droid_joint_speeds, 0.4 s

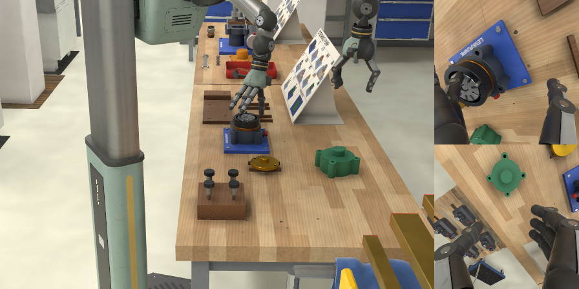R joints 109 42 -123 94 -71 14 16, 550 -293 258, -4 0 -100, -56 83 3, 75, tips 0 -47 145, 23 45 146, 0 45 147, -23 45 147. L joints 81 18 -116 93 -59 6 10, 408 42 84, -25 -12 -96, 87 41 -28, 126, tips 0 76 145, 23 -103 129, 0 -76 146, -23 -102 129. Torso joints 923. Base. Camera -657 -1524 806, 47 78 -41, 86 -51 1

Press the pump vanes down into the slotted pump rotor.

[0.00, 0.00, 0.00, 0.00, 0.00, 0.00, 0.00, 0.41, 0.000, 0.000, 0.000, 0.000, 0.000, 0.000, 0.000, 0.000, 0.000, 0.000, 0.000, 0.000, 0.00, 0.00, -0.01, -0.02, 0.00, 0.01, -0.02, 0.05, 0.000, 0.000, 0.000, 0.000, 0.000, 0.000, 0.000, 0.005, 0.000, 0.000, 0.000, 0.000, 0.000, 0.000, 0.000, 0.000]
